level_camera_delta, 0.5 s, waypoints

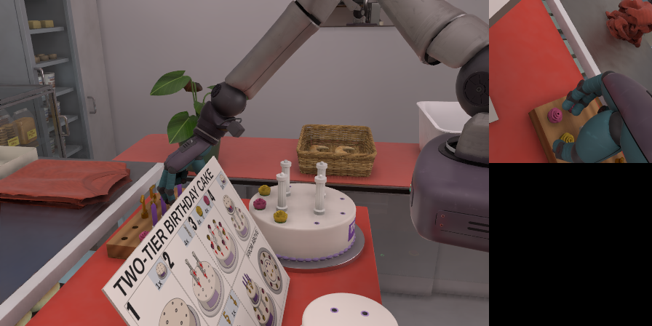R -134 399 860, 0 100 0, -91 0 -41, 40, tips 15 19 125, 24 74 126, 7 74 125, -10 40 66, -22 39 59. Base. Camera 539, -1 35 94, 100 2 0

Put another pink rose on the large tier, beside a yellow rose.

R400509505500512501501t500500500i500500500m500500500r500500500l500500500
